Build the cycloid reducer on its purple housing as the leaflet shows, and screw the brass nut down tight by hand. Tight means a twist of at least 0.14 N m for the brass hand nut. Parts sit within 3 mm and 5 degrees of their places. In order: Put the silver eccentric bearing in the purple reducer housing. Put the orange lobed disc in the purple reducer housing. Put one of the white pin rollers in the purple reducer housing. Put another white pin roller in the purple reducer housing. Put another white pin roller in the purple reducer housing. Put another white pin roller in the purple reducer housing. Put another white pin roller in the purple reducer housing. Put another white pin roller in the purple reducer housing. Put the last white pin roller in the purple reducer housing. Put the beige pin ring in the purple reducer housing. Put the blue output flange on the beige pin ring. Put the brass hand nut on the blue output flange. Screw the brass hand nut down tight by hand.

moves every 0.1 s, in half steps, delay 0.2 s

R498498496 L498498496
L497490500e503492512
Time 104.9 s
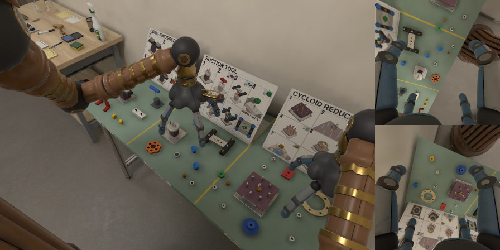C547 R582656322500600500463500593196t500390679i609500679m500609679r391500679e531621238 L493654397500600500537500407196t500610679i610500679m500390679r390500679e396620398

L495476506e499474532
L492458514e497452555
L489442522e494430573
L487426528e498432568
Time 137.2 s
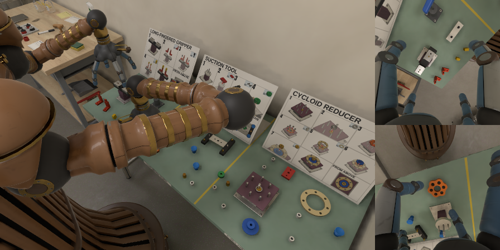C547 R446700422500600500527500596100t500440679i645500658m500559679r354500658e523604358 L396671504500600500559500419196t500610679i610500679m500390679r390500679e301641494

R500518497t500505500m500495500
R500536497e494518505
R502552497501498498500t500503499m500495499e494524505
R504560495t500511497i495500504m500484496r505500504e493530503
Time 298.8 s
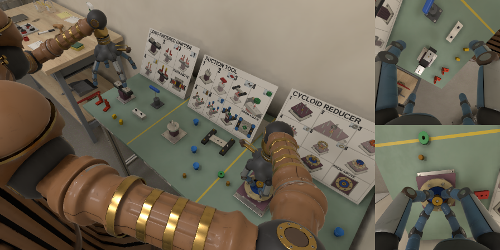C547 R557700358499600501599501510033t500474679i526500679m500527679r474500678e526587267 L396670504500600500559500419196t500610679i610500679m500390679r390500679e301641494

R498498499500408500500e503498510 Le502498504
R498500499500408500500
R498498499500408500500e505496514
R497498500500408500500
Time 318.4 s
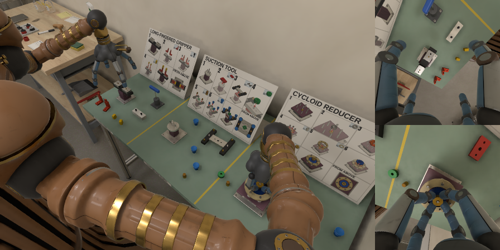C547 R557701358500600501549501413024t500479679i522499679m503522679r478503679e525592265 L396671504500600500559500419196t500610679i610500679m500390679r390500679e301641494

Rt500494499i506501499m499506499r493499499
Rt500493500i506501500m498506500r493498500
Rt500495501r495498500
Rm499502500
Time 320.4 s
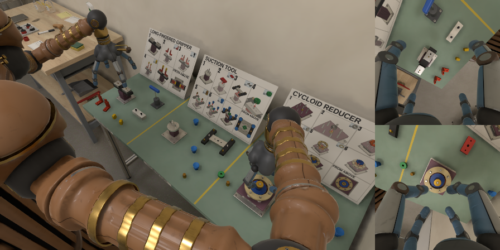C547 R555675349501600501549500413070t500455679i544500678m500545679r456500679e518573254 L396671504500600500559500419196t500610679i610500679m500390679r390500679e301641494

R495472484499500502500
R496486492
hold
hold
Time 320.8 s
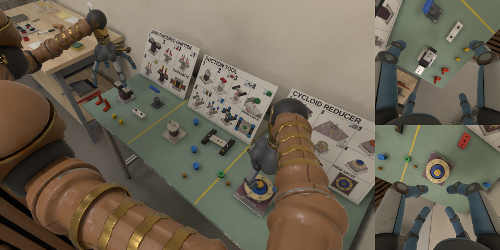C547 R553667345500600500549500413070t500455679i544500678m500545679r455500679e515569251 L396671504500600500559500419196t500610679i610500679m500390679r390500679e301641494

hold
hold
hold
hold
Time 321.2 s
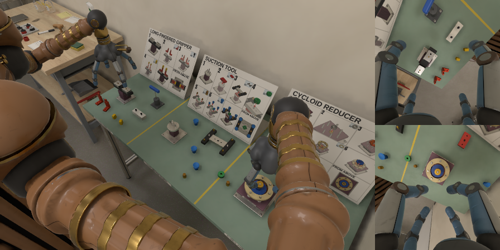C547 R553667345500600500549500413070t500455679i544500678m500545679r455500679e515569251 L396671504500600500559500419196t500610679i610500679m500390679r390500679e301641494

hold
hold
hold
hold
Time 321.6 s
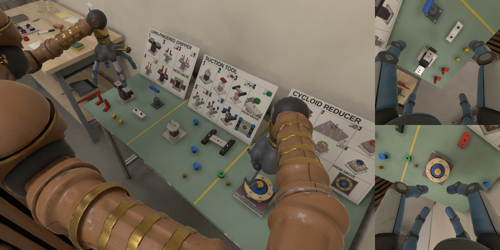C547 R553667345500600500549500413070t500455679i544500678m500545679r455500679e515569251 L396671504500600500559500419196t500610679i610500679m500390679r390500679e301641494

hold
hold
hold
hold
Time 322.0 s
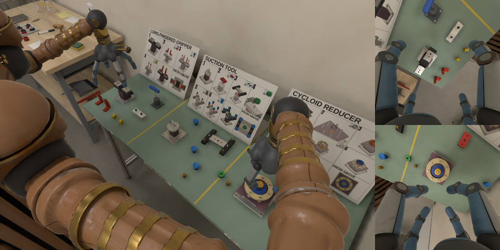C547 R553667345500600500549500413070t500455679i544500678m500545679r455500679e515569251 L396671504500600500559500419196t500610679i610500679m500390679r390500679e301641494

done
